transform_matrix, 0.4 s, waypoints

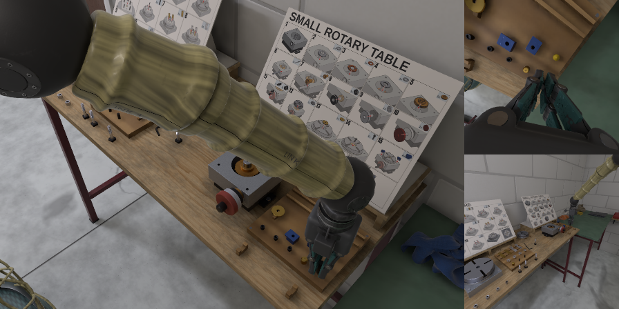R 615 -803 924, 0 0 -100, 18 -98 0, 7. Base. Camera 181 -946 1650, 53 45 -71, 65 -76 0
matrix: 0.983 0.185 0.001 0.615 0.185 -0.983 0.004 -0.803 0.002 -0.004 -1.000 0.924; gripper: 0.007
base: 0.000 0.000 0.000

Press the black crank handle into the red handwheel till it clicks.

matrix: 0.983 0.185 0.001 0.616 0.185 -0.983 0.004 -0.802 0.001 -0.004 -1.000 0.939; gripper: 0.000
